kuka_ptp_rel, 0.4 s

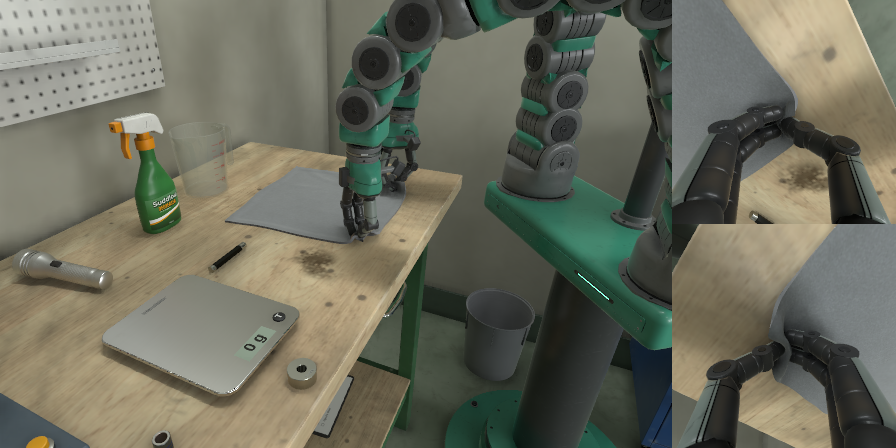R joints 0 1 -12 33 36 16 -34, 433 -192 17, 4 1 -100, 98 18 4, 0, tips 0 -7 141, 12 8 144, -12 9 144. L joints -37 9 17 22 -32 21 -44, 564 4 16, 1 -5 -100, -18 98 -5, 0, tips 0 5 140, 12 -9 144, -12 -9 144. Camera 749 706 422, -17 -86 -48, -98 20 -1

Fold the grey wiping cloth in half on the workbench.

R: PTP_REL {A1 2.92, A2 -0.70, A3 -0.98, A4 -1.50, A5 -1.28, A6 2.55, A7 0.76}
R: SET_thumb({thumb_x 0.0, thumb_y 1.2, thumb_z -0.4})
R: SET_index({index_x 0.0, index_y -2.3, index_z -1.1})
R: SET_middle({middle_x 0.0, middle_y -1.1, middle_z -0.5})
L: PTP_REL {A1 -2.18, A2 -0.25, A3 0.00, A4 -1.67, A5 1.42, A6 2.13, A7 -1.52}
L: SET_thumb({thumb_x 0.0, thumb_y -1.4, thumb_z -0.5})
